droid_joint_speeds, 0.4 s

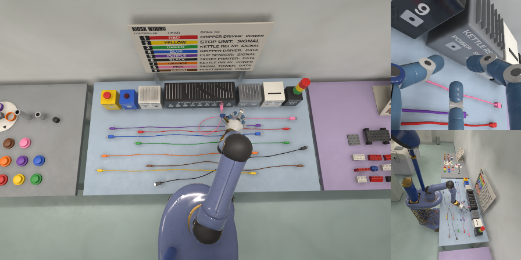R joints 21 49 4 126 10 -59 59, 585 -200 88, 80 -40 -45, -21 -89 41, 30, tips 0 -24 147, 20 11 146, -20 12 146. Torso joints 589. Base. Camera 189 39 1264, 26 0 -97, -3 -100 0

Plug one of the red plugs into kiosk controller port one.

[-0.11, 0.00, -0.14, -0.34, 1.14, 0.39, -0.30, 0.78, 0.000, 0.000, 0.000, 0.000, 0.000, 0.000, 0.000, 0.000, 0.000, 0.000, 0.000, 0.000, 0.000]
